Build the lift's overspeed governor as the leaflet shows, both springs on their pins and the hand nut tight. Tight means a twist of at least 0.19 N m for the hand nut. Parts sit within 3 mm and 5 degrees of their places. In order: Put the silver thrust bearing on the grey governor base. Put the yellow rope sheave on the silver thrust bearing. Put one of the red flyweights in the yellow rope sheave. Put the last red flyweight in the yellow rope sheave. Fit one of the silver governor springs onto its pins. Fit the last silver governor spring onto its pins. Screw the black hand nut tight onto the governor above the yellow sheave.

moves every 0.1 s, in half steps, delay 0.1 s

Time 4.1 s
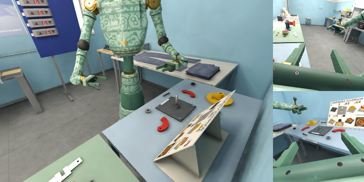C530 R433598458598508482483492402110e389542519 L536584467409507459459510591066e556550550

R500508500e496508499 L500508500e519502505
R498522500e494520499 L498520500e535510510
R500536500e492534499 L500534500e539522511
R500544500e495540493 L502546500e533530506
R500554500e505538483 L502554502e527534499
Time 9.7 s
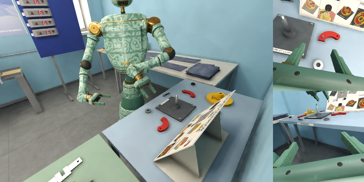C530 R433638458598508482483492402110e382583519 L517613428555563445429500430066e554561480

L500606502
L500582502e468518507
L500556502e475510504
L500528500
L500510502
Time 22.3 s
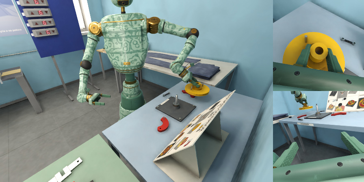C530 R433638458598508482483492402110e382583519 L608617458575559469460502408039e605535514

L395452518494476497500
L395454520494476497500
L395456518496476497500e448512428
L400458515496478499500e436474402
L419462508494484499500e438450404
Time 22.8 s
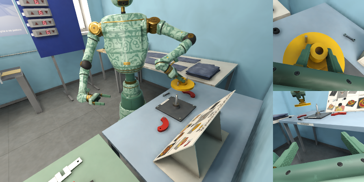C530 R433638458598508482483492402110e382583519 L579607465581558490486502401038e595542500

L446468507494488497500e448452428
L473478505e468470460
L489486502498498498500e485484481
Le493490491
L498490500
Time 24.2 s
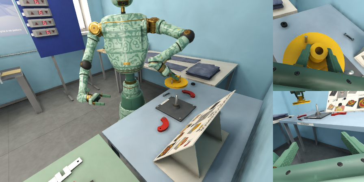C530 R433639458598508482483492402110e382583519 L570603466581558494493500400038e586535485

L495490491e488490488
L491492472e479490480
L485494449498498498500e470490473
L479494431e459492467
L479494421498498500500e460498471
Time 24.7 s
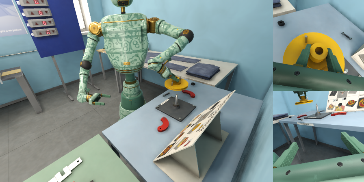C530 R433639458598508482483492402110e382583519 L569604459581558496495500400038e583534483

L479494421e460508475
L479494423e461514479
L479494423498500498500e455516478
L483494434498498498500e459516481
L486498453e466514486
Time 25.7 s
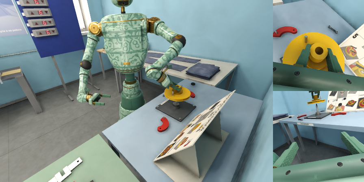C530 R433638458598508482483492402110e382582519 L563606433581559497497500400038e568541476

L498492502
L500496502
L499500504
L497502504
L495502503498500498500
L496500501
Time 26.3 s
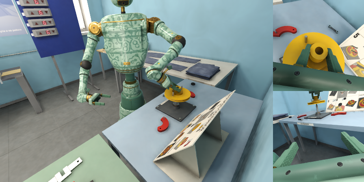C530 R433639458598508482483492402110e382583519 L564608433581559497497500400038e568542476

L498500502
L498500502
L497502504
L495502503
L495500503
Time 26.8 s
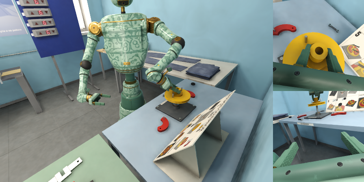C530 R433639458598508482483492402110e382583519 L564611433581558497497499400038e567544476

hold
hold
hold
hold
hold
L498508502
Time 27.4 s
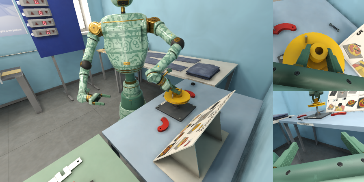C530 R433639458598508482483492402110e382583519 L563612433581559497497499400038e567545476

L498526502
L498538502
L498536502
L498528502
L498518502
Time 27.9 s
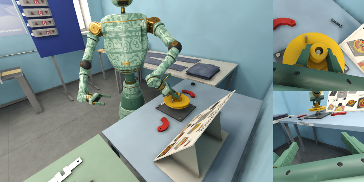C530 R433639458598508482483492402110e382583519 L564622433581559497497499400039e563550477

L498510502
L498506502500500498500
L496500501
hold
hold
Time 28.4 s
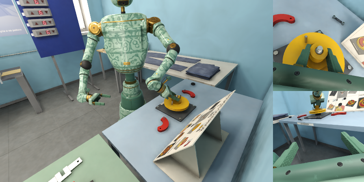C530 R433639458598508482483492402110e382583519 L564626433581559497497500400038e561553478

L500498502500500502517
hold
hold
hold
L500500502
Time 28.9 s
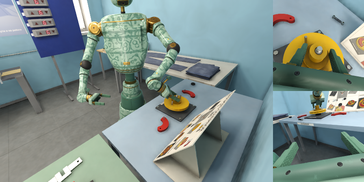C530 R433639458598507482483492402110e382582519 L563626433580559497497499400055e561553478

L500478502
L498456502
L494444501
L491446505500502498500e518464489
L505464515500508498500
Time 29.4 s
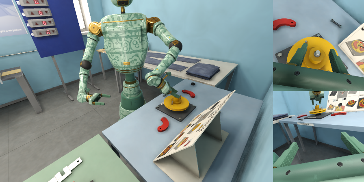C530 R433639458598507482483492402110e382583519 L563619433580560497496499400055e564549477

L525486531500518500500
L550506549502528502500
L568518565502538502500
L578526576502544502500
L578528578502546502500
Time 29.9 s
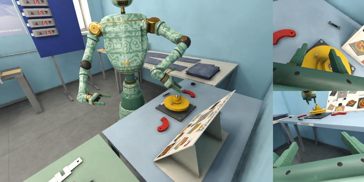C530 R433639458598507482483492402110e382583519 L573617445577560477472499404055e581544485

L580528579502546502500
L580526579502546502500
L577526580502548502500
L575528580502548502500
L570530575502546500500e546466599
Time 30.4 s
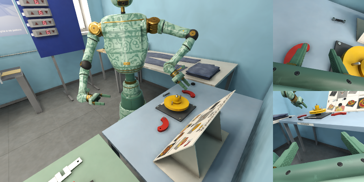C530 R433638458598507482483492402110e382583519 L593624466560562449435500424055e603537510

L563530568502540500500e532472585
L543534546502528500500e514492547
L523536522500514500500
L507524505
hold
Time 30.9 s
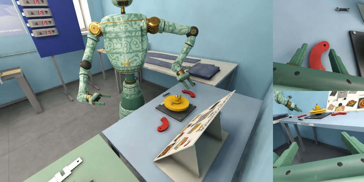C530 R433638459598508482483492402110e382583519 L604633479545563436418500442055e609533526

hold
hold
hold
hold
L500500498
L502500498
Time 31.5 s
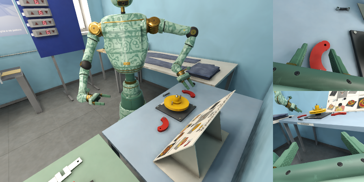C530 R433639458598508482483492402110e382583519 L604634479545563437418500442055e609534526

L500500498
hold
hold
hold
L500516500
L500534500500502500500
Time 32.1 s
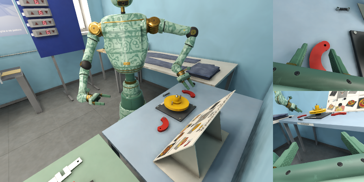C530 R433638458598507482483492402110e382583519 L604634478545563436418500442055e609534526

L498542500
L498538500
L500532500
L500524500
L500514502
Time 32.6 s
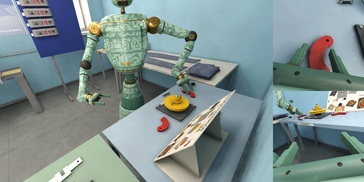C530 R433638458598508482483492402110e382583519 L604643478545563436418500443055e605542521

hold
hold
L498500500500500500460
L500500500500500500460
L500498500500500500460
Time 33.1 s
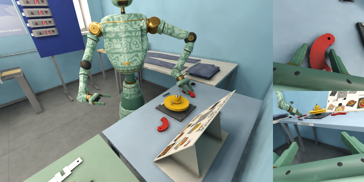C530 R433638458598508482483492402110e382583519 L604645478545563436418500443054e605543521

L500498500500500500490
L500498500500500500490
L500498500500500500490
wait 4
L501476504
L508456514500496502500
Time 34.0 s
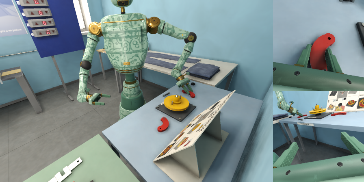C530 R433638458598508482483492402110e382583519 L604645478545563436418500443037e605543521

L525448541500484500500
L544450573498474500500
L557454593498468500500
L562458600498464500500
L564460600500464498500
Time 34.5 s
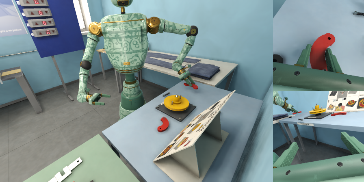C530 R433638458598507482483492402110e382583519 L614633494555563446431500428037e610532530

L564462600500464498500
L563460602498464498500
L561460604498464498500
L559460604500464498500
L559460602500464500500
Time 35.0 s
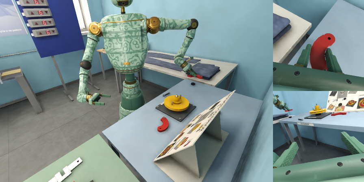C530 R433638458598507482483492402110e382583519 L630623521570563467457500410037e612521540

L555462595500466500500
L550464588500470498500
L539472568498476498500
L527478545498484498500
L512488522500492500500
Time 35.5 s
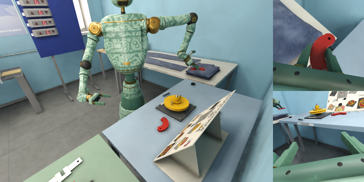C530 R433638459598508482483492402110e382583519 L642616543576563486483500402037e612510547

hold
hold
hold
B501500500
B503498500
B506495500
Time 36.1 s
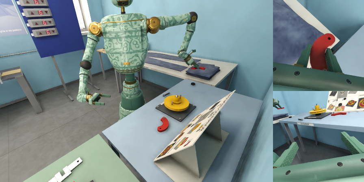C530 R433638458598508482483492402110e382583519 L643615544576563488485500401037e612509548

B510492499
B513489499
B516486500
B520484500
B523482500
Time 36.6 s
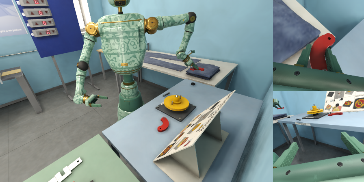C530 R427638452598508482483492402110e377583514 L638615538576563488485500401037e607509542

B525479500
B528477499
B531475499
B533474500
B534472500
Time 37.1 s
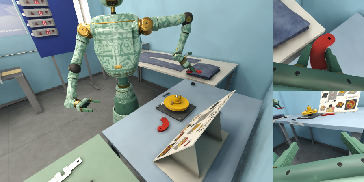C530 R415638438598508482482492402110e365583501 L625615523576563488484500401037e595509528

B536470499
B537469499
B538469499
B539468500
B540468500
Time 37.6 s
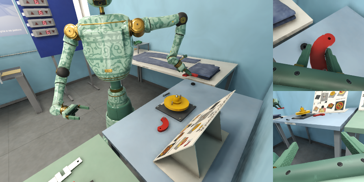C530 R398638419598508482482492402110e349583482 L609615504576563488484500401037e579509510

B540468499
B539468499
B539468500
B539468500
B537469499
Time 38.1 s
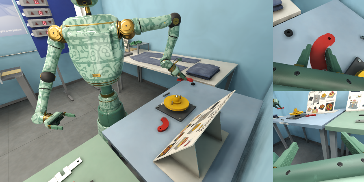C530 R380638399598508481482492402110e331583462 L591615484576563488484500401037e561509489

B536471499
B534473499
B532474500
B530475500
B528477500
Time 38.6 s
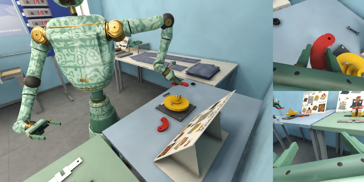C530 R364638382598508481482492402110e315583445 L576615466576563488484500401037e545509471

B525480499
B522482499
B519484500
B516487500
L498496502498500498500 B513490500
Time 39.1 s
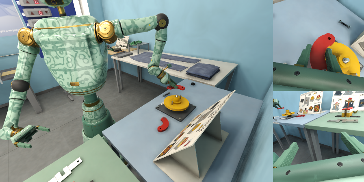C530 R354638371598508481482492402110e304583433 L565615455576563488484500401037e534509459

B509492500
B506495500
hold
hold
hold
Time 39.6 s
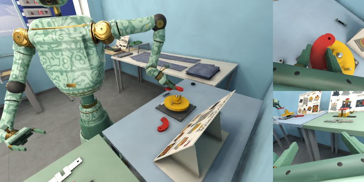C530 R351639367598507481482492402110e300583429 L562615451577563487484500401037e531509454

L501508496
L499518492
L500520490
L499516492
L499508496
